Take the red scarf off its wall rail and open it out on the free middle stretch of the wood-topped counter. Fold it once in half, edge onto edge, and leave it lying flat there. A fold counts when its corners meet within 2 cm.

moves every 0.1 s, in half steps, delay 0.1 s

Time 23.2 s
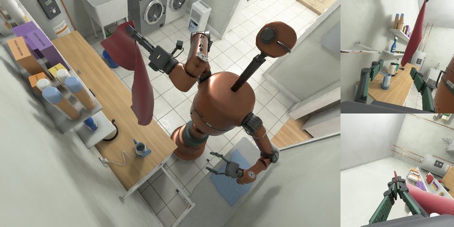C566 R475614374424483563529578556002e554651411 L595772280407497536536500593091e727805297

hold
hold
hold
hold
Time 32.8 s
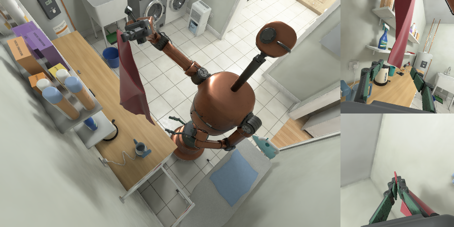C566 R469611362475454415410544502002e504709470 L528790350404493528528500596091e665842326

hold
hold
L504500500
hold
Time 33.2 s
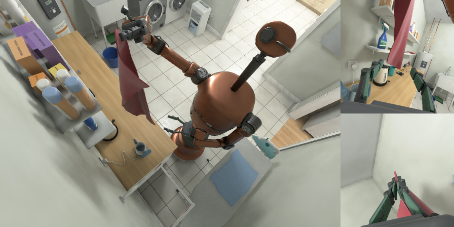C566 R467611363477453414410545499002e499714465 L526790352404493528528500596091e663842329

hold
R498500500500498502500
hold
hold
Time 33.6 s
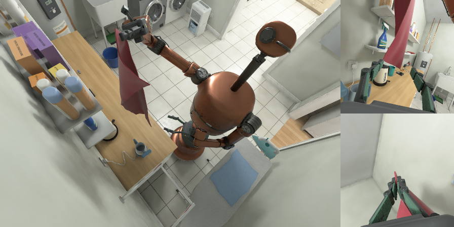C566 R467611363478453414410544499002e499714465 L526790352404493528528500596091e663842329

hold
hold
hold
hold
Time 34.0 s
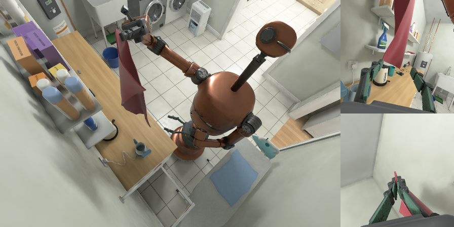C566 R467611363478453414410544499002e499715464 L526790352404493528528500596091e663842329

hold
hold
hold
hold
